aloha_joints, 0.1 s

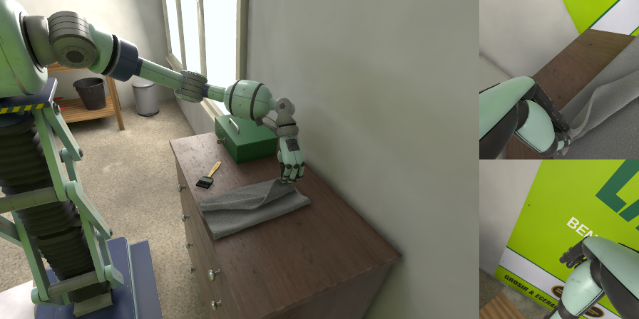R joints 124 7 -82 98 88 -98 90, 445 87 506, 0 0 -100, 100 0 0, 96, tips 15 -12 123, 21 106 124, 4 106 125, -13 107 122. L joints -27 54 45 70 87 -67 -58, 307 719 68, 0 0 -100, -99 17 0, 0, tips 16 -30 124, 21 -46 124, 7 -44 124, -12 -47 122. Torso joints 487. Camera 861 319 609, -75 33 -57, 39 92 2
[-0.473, 0.944, 0.789, 1.219, 1.523, -1.177, -1.013, 0.00, 0.016, -0.030, 0.124, 0.021, -0.046, 0.124, 0.007, -0.044, 0.124, -0.012, -0.047, 0.122, 2.173, 0.122, -1.437, 1.705, 1.531, -1.706, 1.576, 1.00, 0.015, -0.012, 0.123, 0.021, 0.106, 0.124, 0.004, 0.106, 0.125, -0.013, 0.107, 0.122, 0.487]

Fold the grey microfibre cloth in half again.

[-0.472, 0.928, 0.797, 1.141, 1.549, -1.197, -1.127, 0.00, 0.018, -0.060, 0.112, 0.019, -0.030, 0.117, 0.005, -0.039, 0.120, -0.012, -0.047, 0.122, 2.173, 0.122, -1.437, 1.705, 1.530, -1.706, 1.576, 1.00, 0.015, -0.012, 0.123, 0.021, 0.106, 0.124, 0.004, 0.106, 0.125, -0.013, 0.107, 0.122, 0.487]
